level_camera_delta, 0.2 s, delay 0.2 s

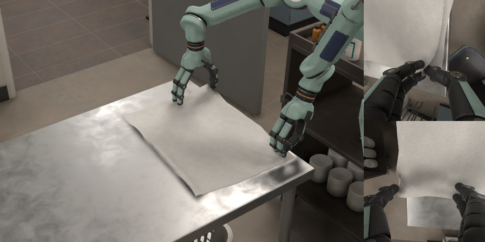R 51 1162 1877, 3 100 1, -82 3 -58, 135, tips 0 -74 177, 15 84 178, -15 84 178. L 313 1157 1518, -32 92 -22, 75 39 53, 0, tips 0 10 175, 15 -8 176, -15 -7 176. Camera 1191, 0 57 82, 100 0 0

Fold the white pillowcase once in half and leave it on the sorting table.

R502498502499500503500t500498500i500496500m500496500 L500500500t500498499i500502499m500501500
